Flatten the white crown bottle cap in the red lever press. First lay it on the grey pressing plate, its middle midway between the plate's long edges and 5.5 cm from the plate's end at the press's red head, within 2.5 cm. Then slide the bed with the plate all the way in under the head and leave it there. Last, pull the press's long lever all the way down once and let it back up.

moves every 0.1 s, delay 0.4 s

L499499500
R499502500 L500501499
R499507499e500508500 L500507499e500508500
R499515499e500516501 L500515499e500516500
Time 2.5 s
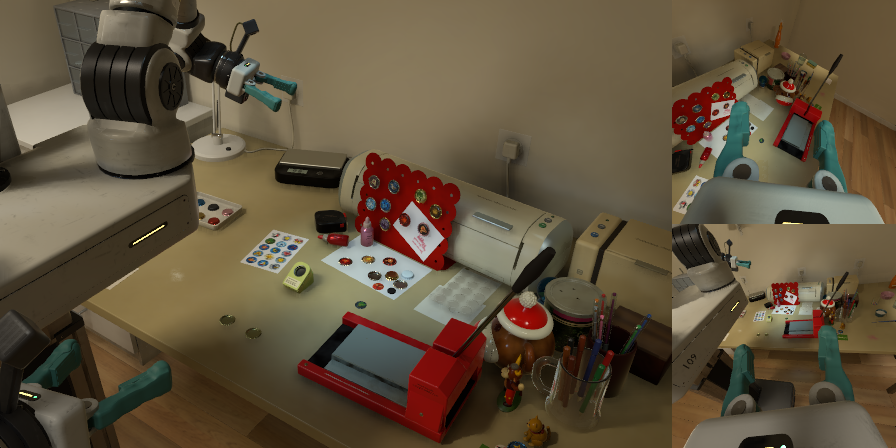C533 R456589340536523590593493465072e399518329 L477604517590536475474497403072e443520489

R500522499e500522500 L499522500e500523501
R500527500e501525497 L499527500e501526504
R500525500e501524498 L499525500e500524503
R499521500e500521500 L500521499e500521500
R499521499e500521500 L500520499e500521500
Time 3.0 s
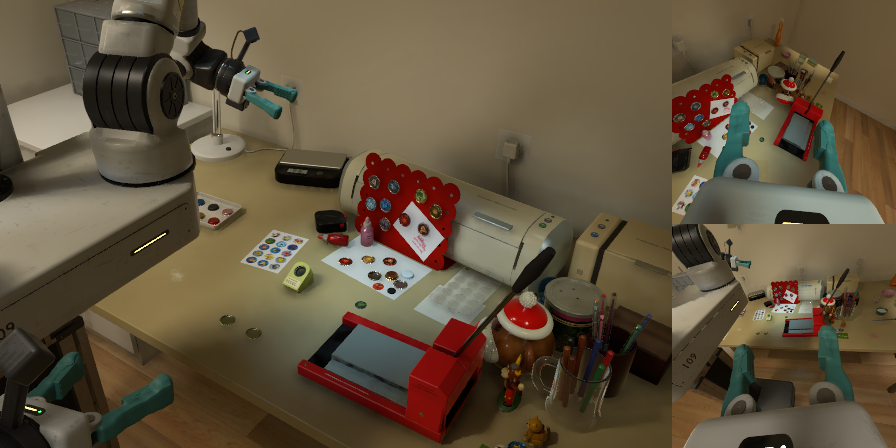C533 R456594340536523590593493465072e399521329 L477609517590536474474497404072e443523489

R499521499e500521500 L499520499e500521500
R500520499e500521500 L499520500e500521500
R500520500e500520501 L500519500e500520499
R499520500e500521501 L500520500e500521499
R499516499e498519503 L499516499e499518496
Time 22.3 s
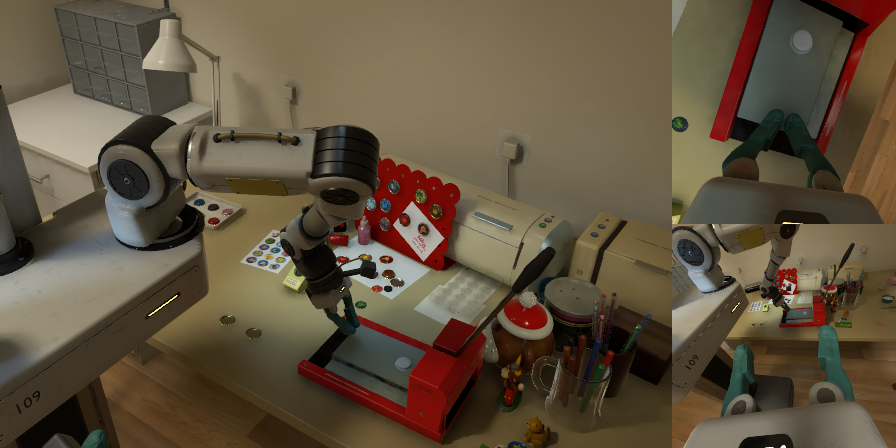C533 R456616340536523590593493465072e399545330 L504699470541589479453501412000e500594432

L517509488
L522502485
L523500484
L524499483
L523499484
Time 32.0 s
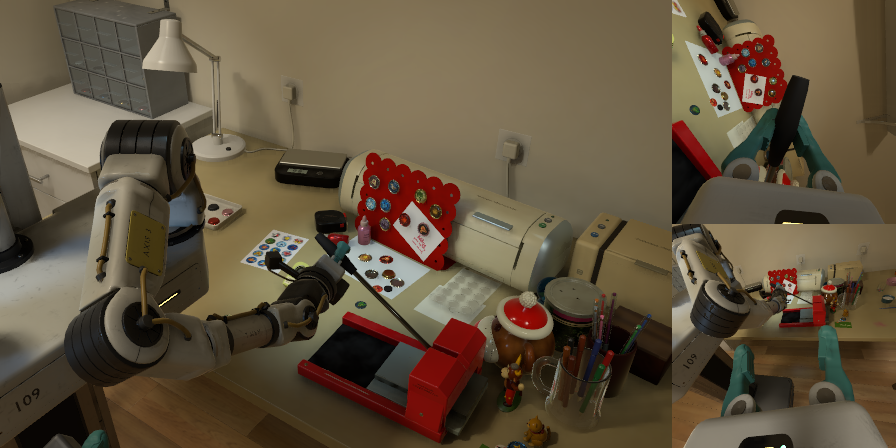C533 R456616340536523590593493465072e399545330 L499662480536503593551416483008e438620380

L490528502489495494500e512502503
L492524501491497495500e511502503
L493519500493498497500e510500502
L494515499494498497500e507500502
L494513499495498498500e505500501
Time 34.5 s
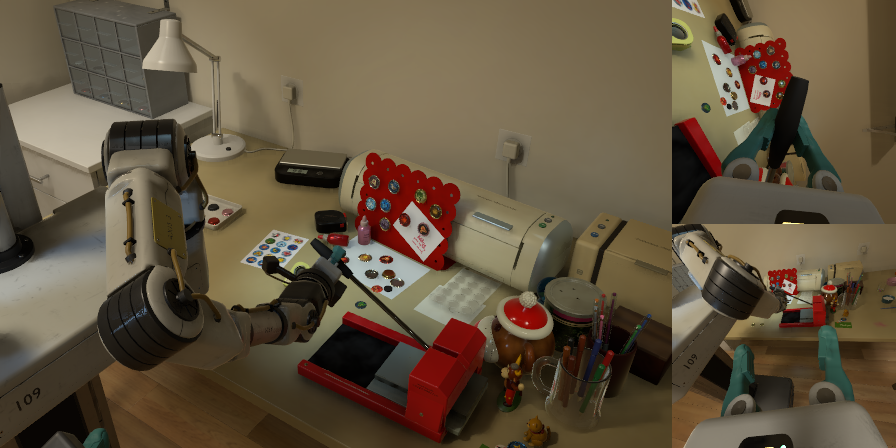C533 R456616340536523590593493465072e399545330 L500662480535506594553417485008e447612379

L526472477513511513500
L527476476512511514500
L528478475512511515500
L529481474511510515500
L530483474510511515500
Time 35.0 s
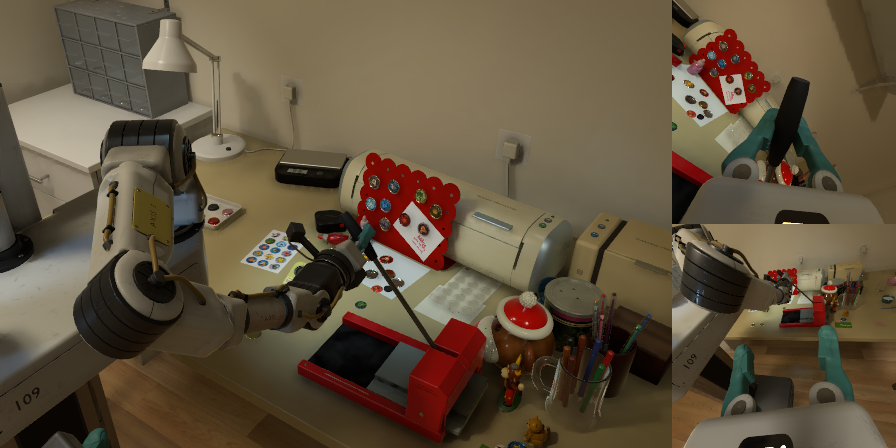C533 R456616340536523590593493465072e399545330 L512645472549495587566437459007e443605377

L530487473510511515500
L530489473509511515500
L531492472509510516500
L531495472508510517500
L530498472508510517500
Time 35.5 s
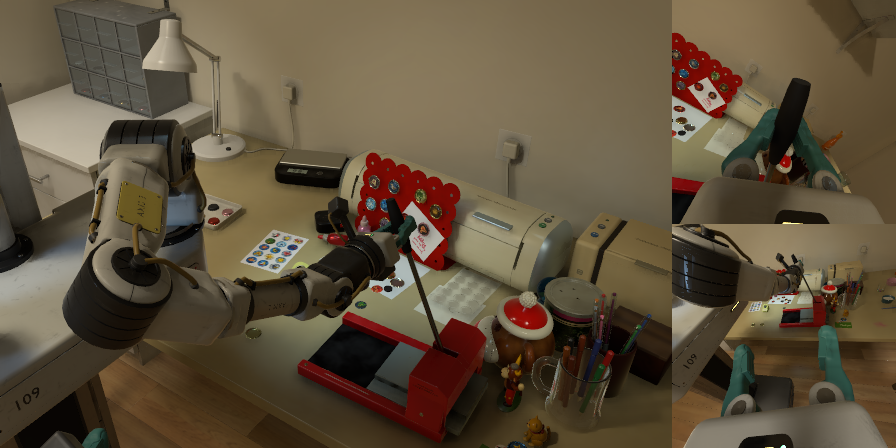C533 R456616340536523590593493465072e399545330 L528634462565495576570465438007e442602377

L530500472507510517500
L530503472507510518500
L530506472506509519500
L528508473505509518500
L526510474505508518500
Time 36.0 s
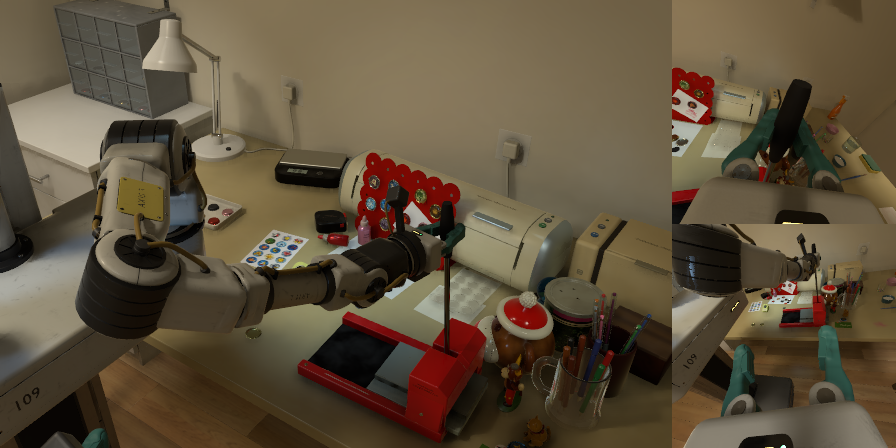C533 R456616340536523590593493465072e399545330 L546630451576505565565495424007e446598377

L522510477504507516500
L518510480503506514500
L514509483502506511500
L511507485502505510500
L505504489
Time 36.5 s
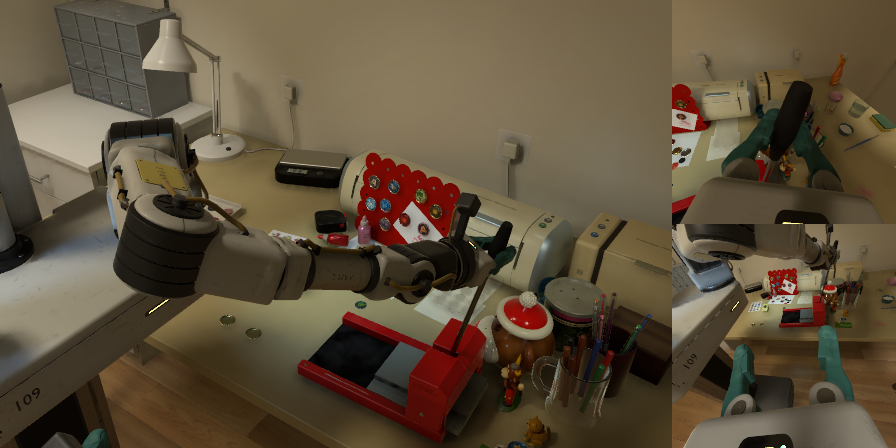C533 R456616340536523590593493465072e399545330 L562633440580522556552522417007e457586381

L499501492500502503540
L496499495499501501540
L495499495499501500540
L496498498500500500537
L499499501500500500500
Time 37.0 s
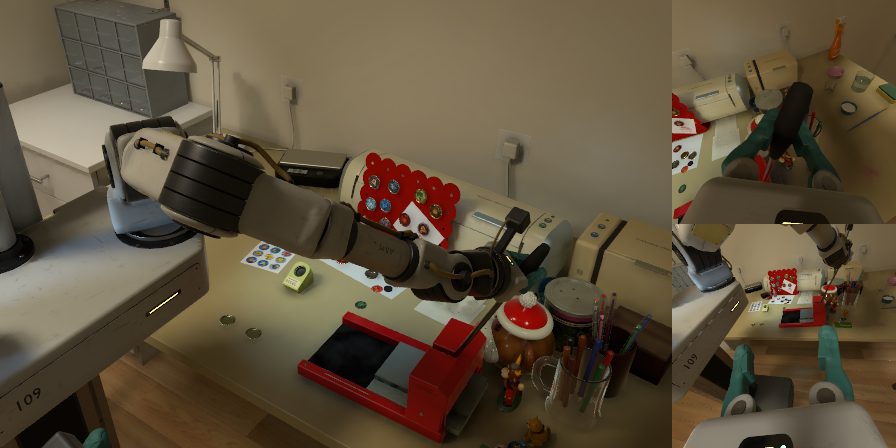C533 R456616340536523590593493465072e399545330 L571637434578534552541535416006e467576388

hold
L499500502
L493497497
L485493492
L477489487
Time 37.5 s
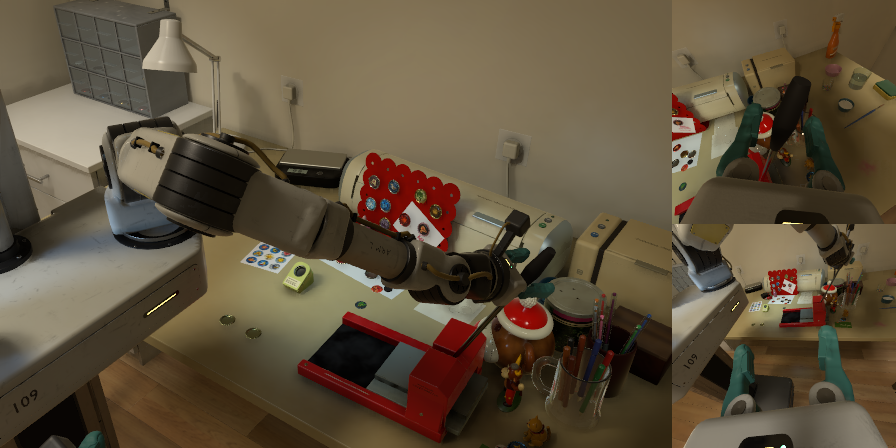C533 R455616339536523590593493465072e399545330 L570637431578535551540535415047e466576388

L471487484
L468486481
L468485481
L468486482
L470487483
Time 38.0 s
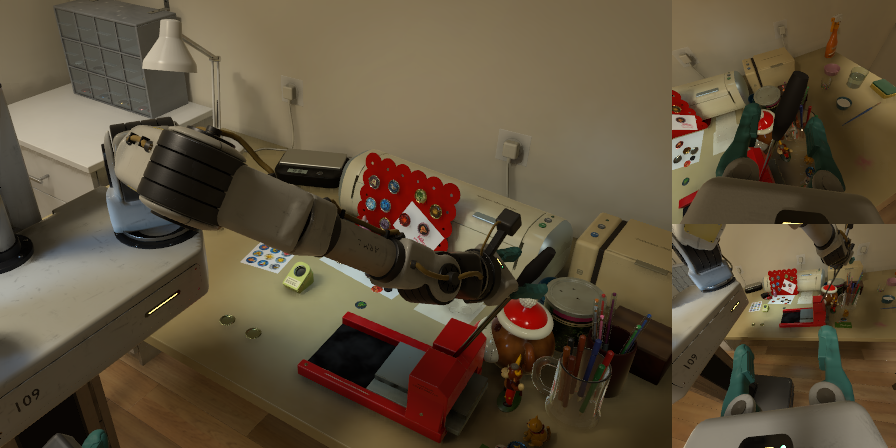C533 R456616340536523590593493465072e399545330 L565635429579535551539535415050e461572387

L476489486
L483491490
L491495496
L497498500
hold
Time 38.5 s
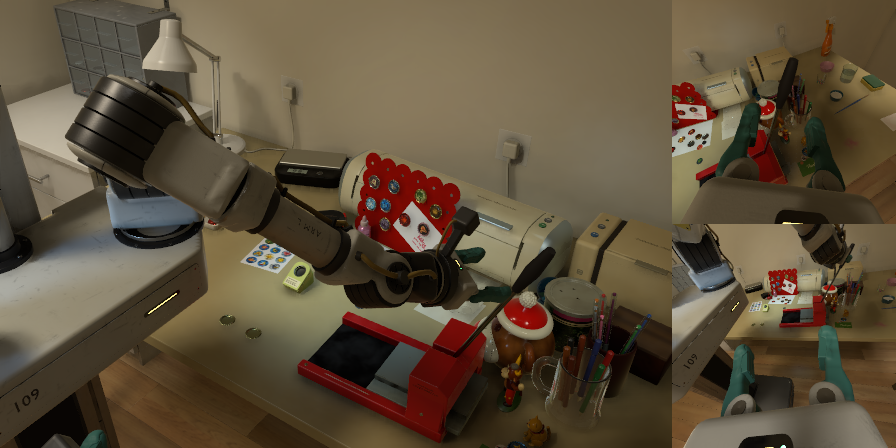C533 R456616340536523590593493465072e399545330 L548627418579535550539534415050e446558389

hold
hold
hold
hold
hold
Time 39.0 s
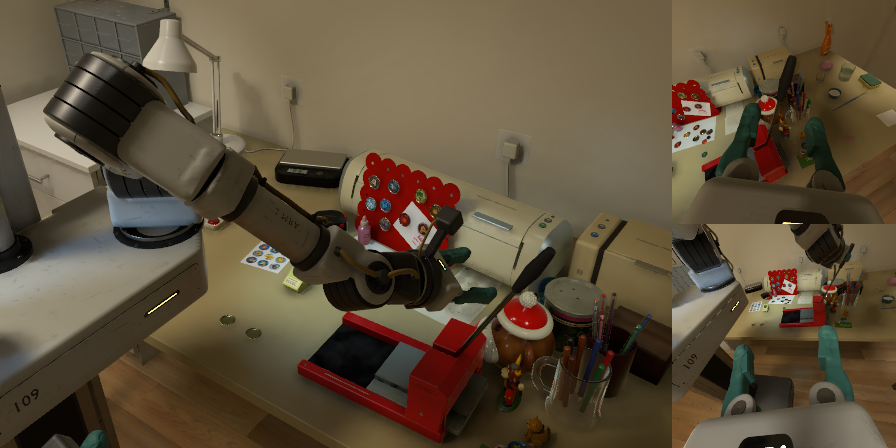C533 R456616340536523590593493465072e399545330 L545626416579535551540535415050e444557390

L500500502
hold
L499499502
hold
hold
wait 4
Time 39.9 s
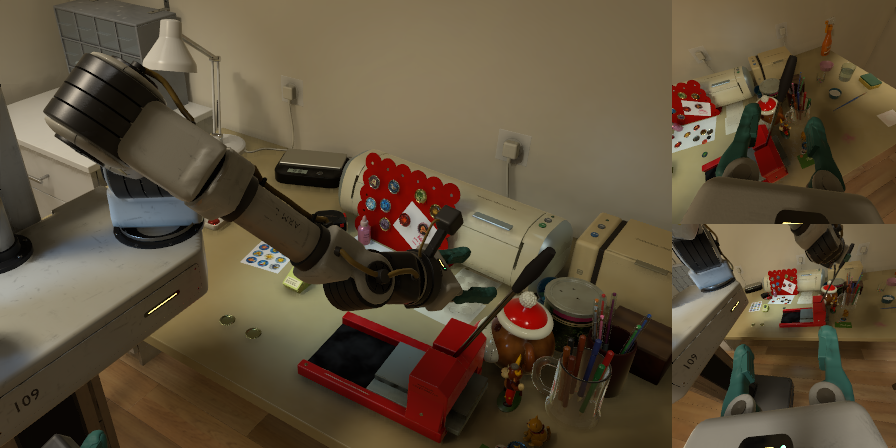C533 R456616340536523590593493465072e399545330 L545626416579535551540535415050e444557390

hold
hold
hold
hold
hold
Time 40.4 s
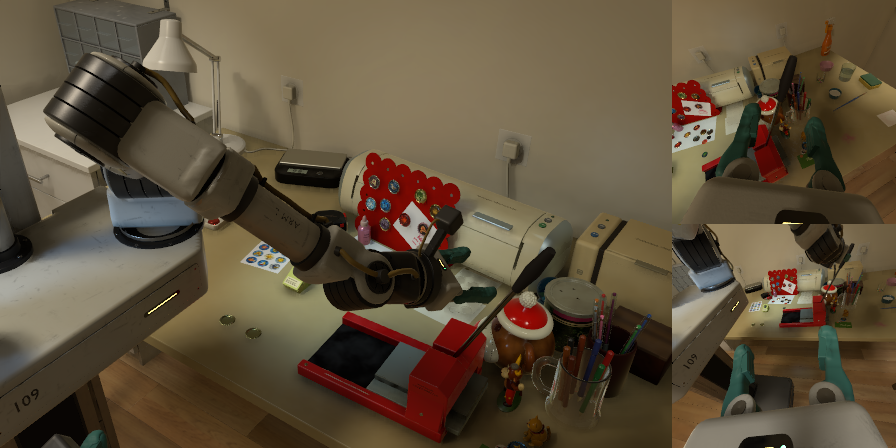C533 R456616340536523590593493465072e399545330 L545626416579535551540535415050e444557390

hold
hold
hold
hold
hold
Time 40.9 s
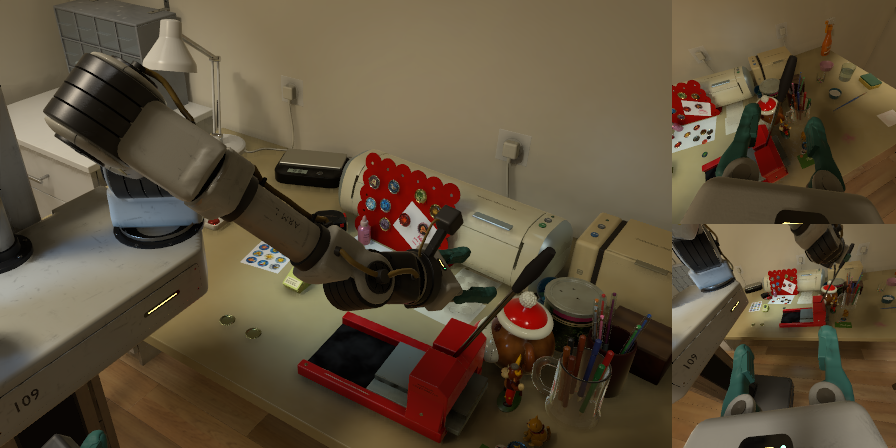C533 R456616340536523590593493465072e399545330 L545626416579535551540535415050e444557390

done
